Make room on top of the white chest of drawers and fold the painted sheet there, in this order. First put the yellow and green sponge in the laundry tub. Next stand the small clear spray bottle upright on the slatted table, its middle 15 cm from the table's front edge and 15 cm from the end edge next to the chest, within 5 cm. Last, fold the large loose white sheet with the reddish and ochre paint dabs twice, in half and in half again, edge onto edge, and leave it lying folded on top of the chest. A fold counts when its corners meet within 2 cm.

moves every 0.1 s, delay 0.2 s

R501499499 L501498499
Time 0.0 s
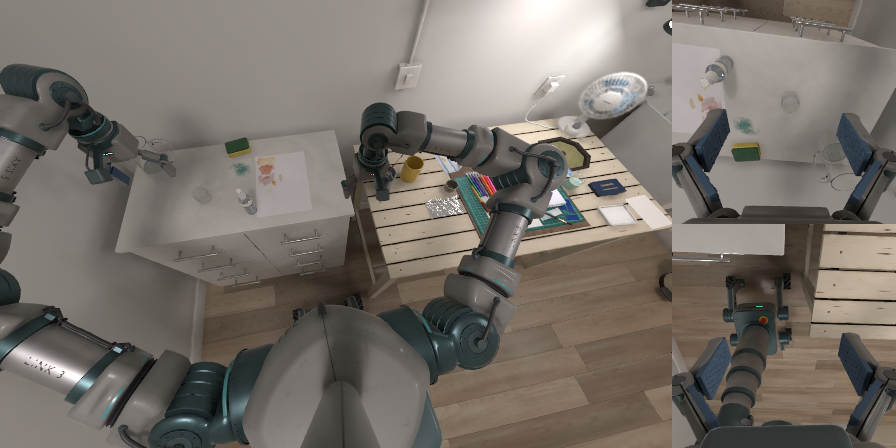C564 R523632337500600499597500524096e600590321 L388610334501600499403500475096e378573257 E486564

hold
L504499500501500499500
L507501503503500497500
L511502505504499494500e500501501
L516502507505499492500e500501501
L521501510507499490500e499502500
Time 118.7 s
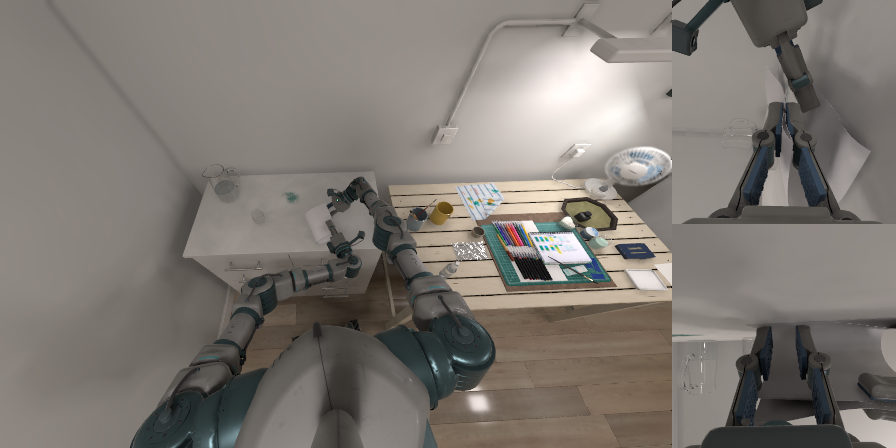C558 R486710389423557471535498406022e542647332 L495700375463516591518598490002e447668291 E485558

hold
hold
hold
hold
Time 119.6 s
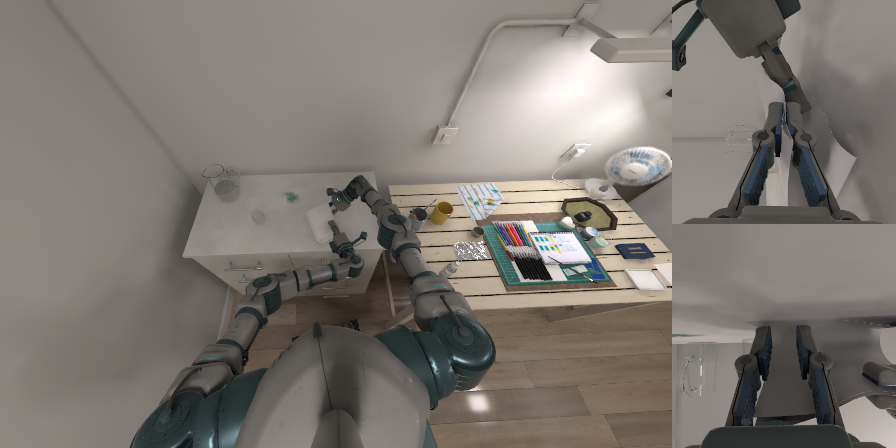C558 R488709390426561471536498407027e546646333 L497701375463517591516598488002e449667291 E485558

R525482505506500483500
R520473503507500483503
R511460501507500483500
R503453497506500483512
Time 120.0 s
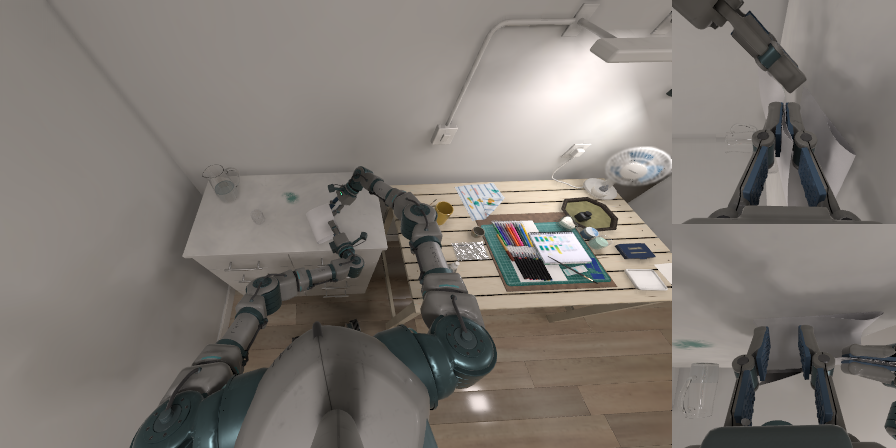C558 R497703392442578476536498407029e561637336 L497701375463517591516598488002e448668291 E485558

R492462490506499483500 L499499499
R483478483506499483518 L499501499
R475492477506500482500 L499501499
R473501474506500482527 L498501499
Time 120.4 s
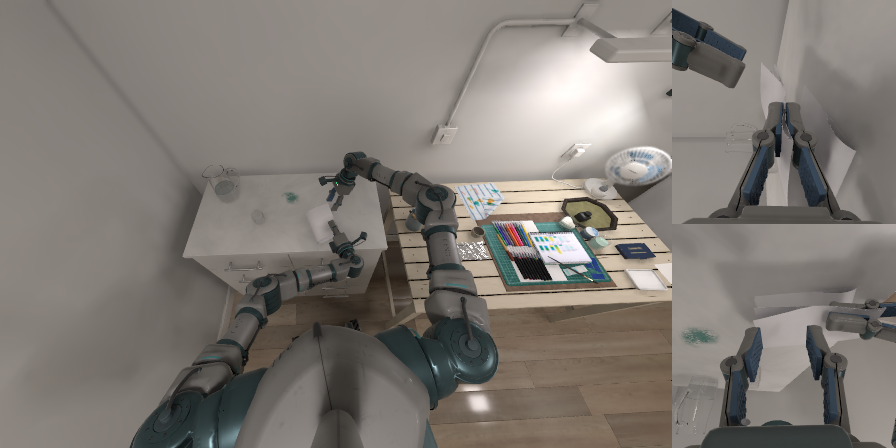C558 R497688390464592485536499407044e567621338 L497701375463517591516598488002e448668291 E485558

R475509472506499483500 L499501499
R479514473506500485526 L499500498
R485516478505500488500 L500499498
R491513484503500491500
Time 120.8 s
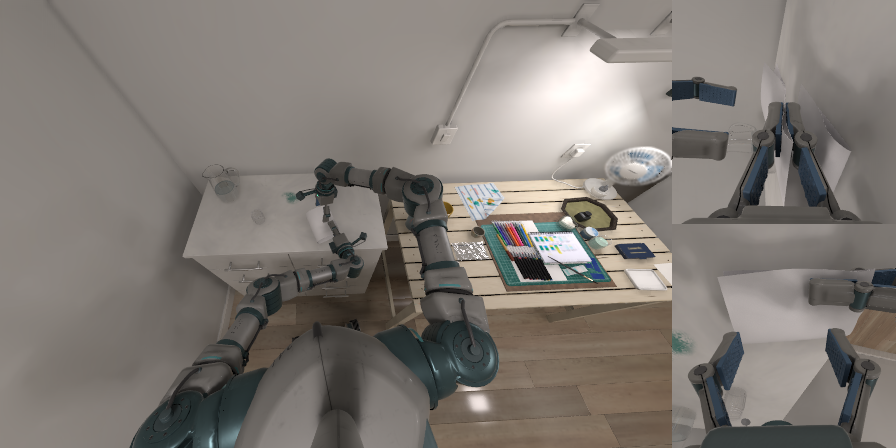C558 R486690379490599494536498407080e557612339 L497703375463517591516598488002e449668291 E485558

R496507491502500495500
hold
hold
R497509497 L501498500
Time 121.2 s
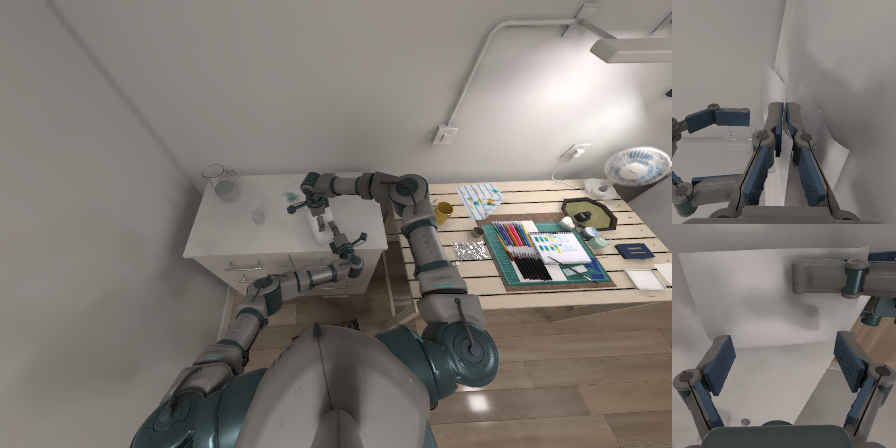C558 R483696374501600499536498407090e549612339 L497703375463517591516598488002e449668291 E485558

R493521496 L502498500500499500500
R488529494 L503498500
R485529494 L503499500500499500500
R487525494
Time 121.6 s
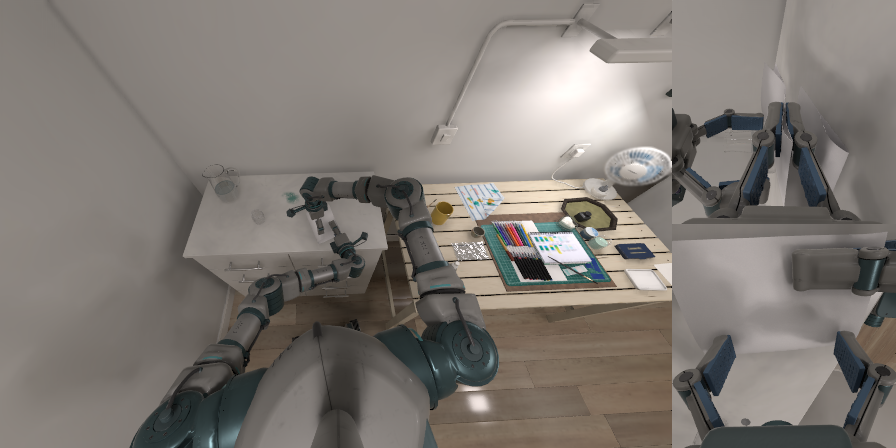C558 R481702373501600498536498407090e547615339 L498703376463517591516598488002e450668291 E485558

R490519494
R494514496
R497511498 L501497499
R498507497
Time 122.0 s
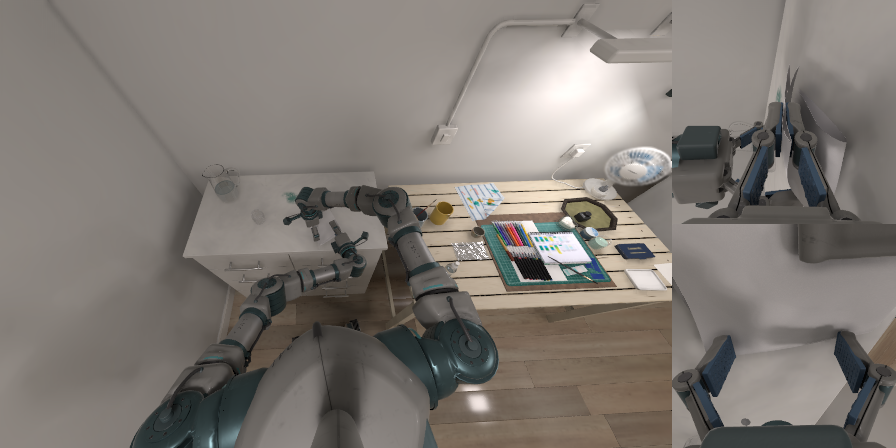C557 R477712371501600498535498407091e541623338 L498703376461518591516598488002e452668291 E485558

hold
hold
R499494498
R499485498
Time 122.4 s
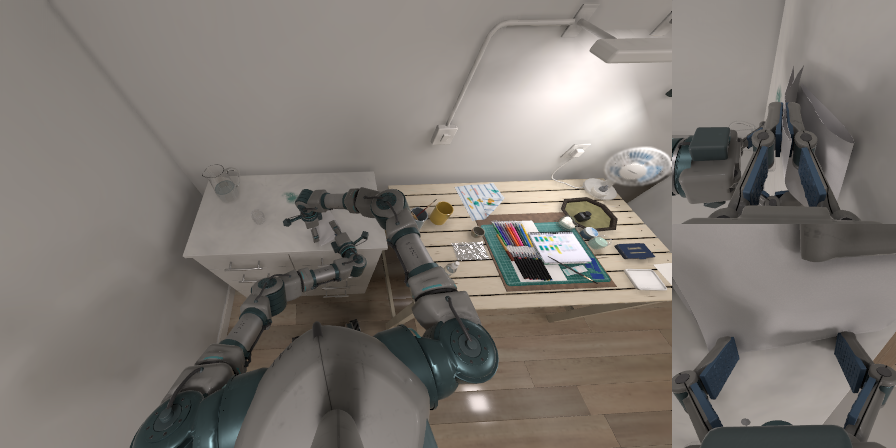C557 R476714371501600499535498406091e539624338 L498703376461518590516598488002e452668291 E485558

R500475498
R501468499500499501490e505482503
R503468505499500503488e509483502
R506471512497500505464
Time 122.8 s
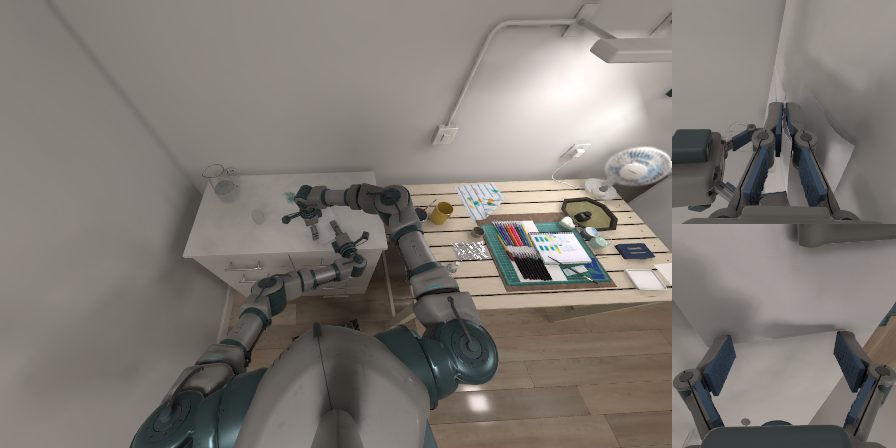C558 R476707371500600499536499407090e541621338 L499703376462517591516598488002e452668291 E485558

R511468520496500507500
R517465525496500510474
R529472527495500513500 L498497498502500497500
R539485525494500515488 L497495498505499494500
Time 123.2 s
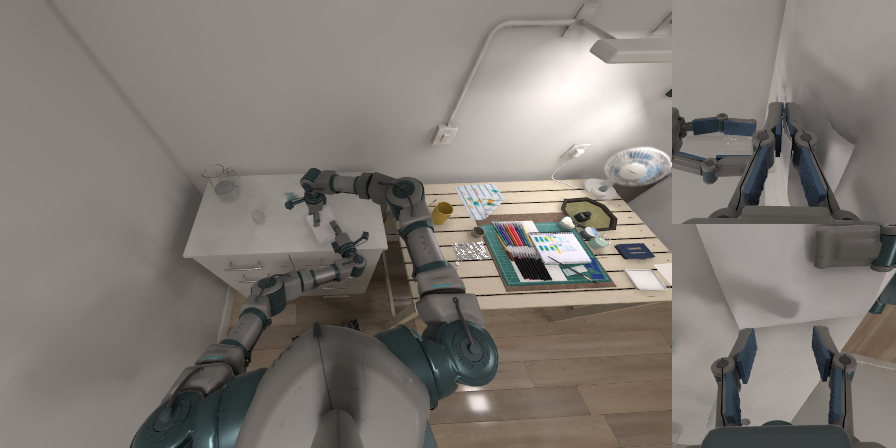C558 R480693378491599495536498407049e547614339 L499703376462517591516598488002e452668291 E485558

R545495524494500516500 L495493497507499491500
R542503521494500516493 L494492497508499489500
R529519514494501516500 L492491496509499487500
R513533505494501515500 L492490496510498486500
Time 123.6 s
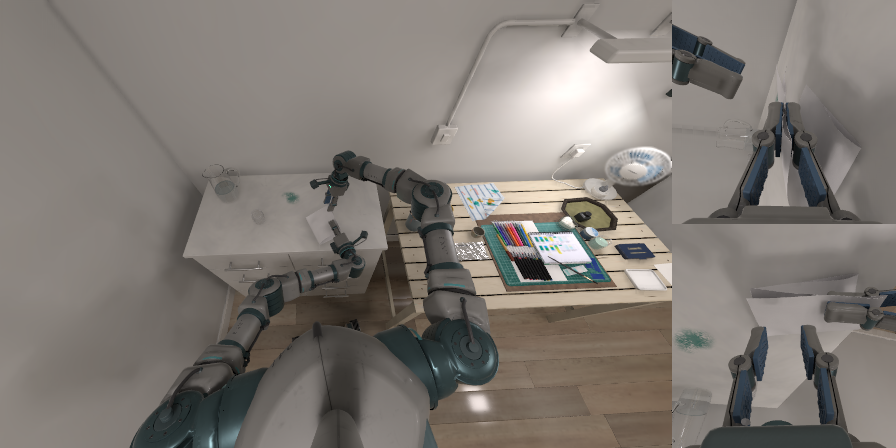C558 R497688390469594486536499407029e564617339 L497701375463515592527596495002e450668290 E485558

R502534500495500512500 L490491496510498486500
R498526498497500509500 L490491496510498486500
R498513497 L490492495509499487500
L491492495508499488500
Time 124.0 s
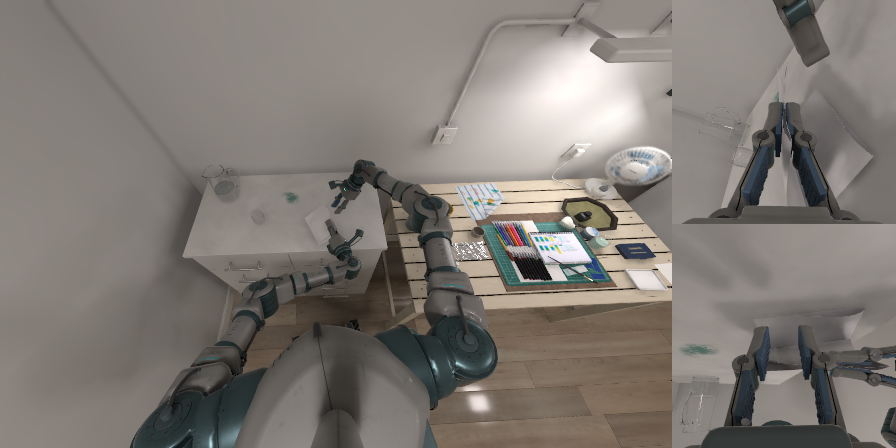C558 R502701393450584479536498407027e567630337 L494698374463510593546588509002e445670289 E485558

L493493496506499490500
L496495497505499493500
R500498499500500500500 L498497498
L499498499501500499500
